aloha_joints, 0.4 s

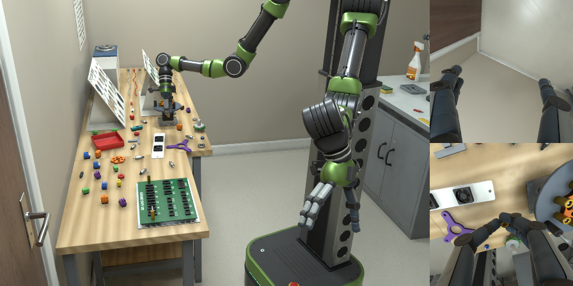R joints 44 23 70 34 -105 77, 480 -531 912, -6 -5 -100, -42 -91 7, 1, tips 0 -9 145, 12 5 145, -12 14 147. L joints 41 37 76 -30 -114 -46, 532 686 1089, 33 34 -88, -94 6 -33, 126, tips 0 75 145, 12 -74 147, -12 -74 147. Torso joints 748. Base. Camera 1101 1258 1654, -40 -81 -43, -90 44 1
[0.716, 0.638, 1.333, -0.523, -1.985, -0.803, 1.00, 0.000, 0.075, 0.145, 0.012, -0.074, 0.147, -0.012, -0.074, 0.147, 0.760, 0.404, 1.220, 0.602, -1.825, 1.351, 0.01, 0.000, -0.009, 0.145, 0.012, 0.005, 0.145, -0.012, 0.014, 0.147, 0.748, 0.000, 0.000, 0.000]

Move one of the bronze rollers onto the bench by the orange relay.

[0.716, 0.638, 1.333, -0.523, -1.985, -0.803, 1.00, 0.000, 0.075, 0.145, 0.012, -0.074, 0.147, -0.012, -0.074, 0.147, 0.730, 0.427, 1.063, 0.555, -1.719, 1.286, 0.00, 0.000, -0.006, 0.144, 0.012, 0.004, 0.144, -0.012, 0.011, 0.147, 0.748, 0.000, 0.000, 0.000]
